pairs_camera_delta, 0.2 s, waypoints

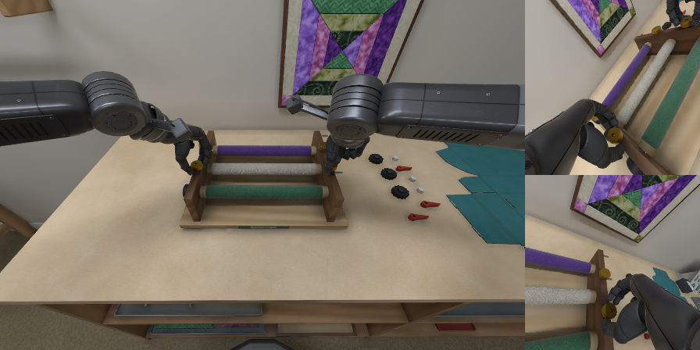R 174 -28 498, -1 71 71, 51 -60 61, 33, tips 15 23 124, 23 70 125, 6 71 125, -10 40 66, -21 39 60. L -165 -28 498, -1 71 70, -43 63 -65, 33, tips 15 -23 124, 24 -71 125, 7 -71 125, -10 -41 65, -22 -39 59. Base. Head 0 36. Camera 462, 0 -71 -70

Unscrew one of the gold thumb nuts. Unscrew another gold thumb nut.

R: position x=+1 y=+1 z=+0 rotation rx=-0.6 ry=+15.7 rz=+14.8 grip=+1 thumb thumb_x=+0 thumb_y=+0 thumb_z=+0 index index_x=+0 index_y=+0 index_z=+0 middle middle_x=-1 middle_y=+0 middle_z=+0 ring ring_x=+0 ring_y=+0 ring_z=-1 little little_x=+0 little_y=+0 little_z=+0 | L: position x=+0 y=+0 z=+1 rotation rx=-0.2 ry=+15.3 rz=+14.4 grip=+1 thumb thumb_x=+0 thumb_y=+0 thumb_z=+0 index index_x=+0 index_y=+0 index_z=+0 ring ring_x=+0 ring_y=+0 ring_z=+0 little little_x=+0 little_y=+0 little_z=+0 | base forward=+0 left=+0 turn_left=+0.0
